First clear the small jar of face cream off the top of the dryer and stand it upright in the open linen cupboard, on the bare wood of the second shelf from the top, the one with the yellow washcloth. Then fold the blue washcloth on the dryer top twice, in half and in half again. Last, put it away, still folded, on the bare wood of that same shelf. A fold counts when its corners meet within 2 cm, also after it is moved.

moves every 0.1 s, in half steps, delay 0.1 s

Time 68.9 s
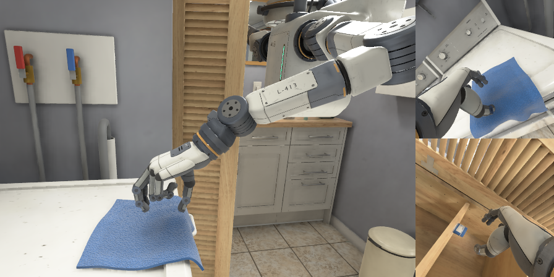C515 R461521535402510485515500401059t515510624i524584626m506583625r490540566l478539559e528452568 L479564364481598504597519514055t515488625i524418625m506419625r490459566l479461560e570490353

L544494478526516524500
L545494480526516524500
L543496483524516524500
L537498481518512525500
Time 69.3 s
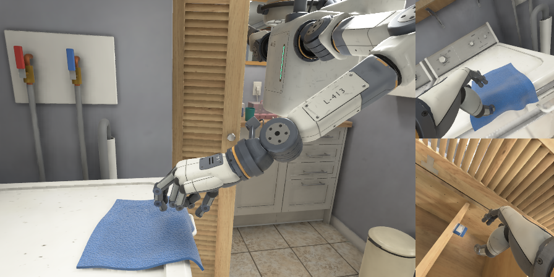C515 R461521535402510485515500401059t515510624i524584626m506583625r490540566l478539559e528452568 L488563360465591525594534507055t515488625i524418625m506419625r490459566l479461560e577485353

L535506483512508525500
L529514482502500528500
L521520482492494529500
L517528483486488529500
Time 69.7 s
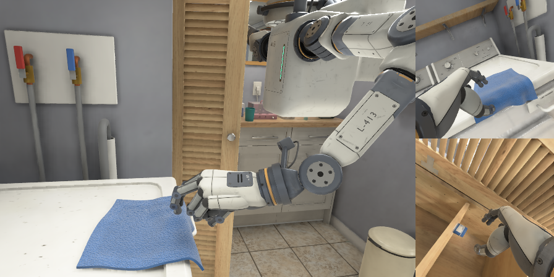C515 R461521535402510485515500401059t515510624i524584626m506583625r490540566l478539559e528452568 L494565356448581527585552507055t515488625i524418625m506419625r490459566l479461560e577487353

L515530483484486529500
L515532483482484530500
L515532483482484530500
L517534483482484530500
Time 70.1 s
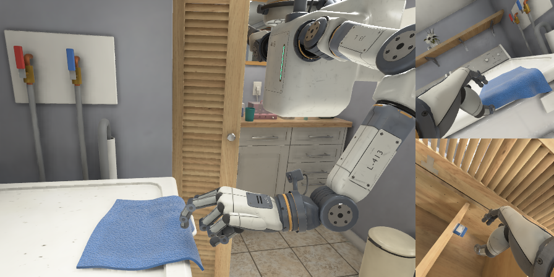C515 R461521535402510485515500401059t515510624i524584626m506583625r490540566l478539559e528452568 L496571352431571513572569509055t515488625i524418625m506419625r490459566l479461560e575494354

L513532483482486530500
L509528485484486527500
L503524488488488523500
L493518491491492515500
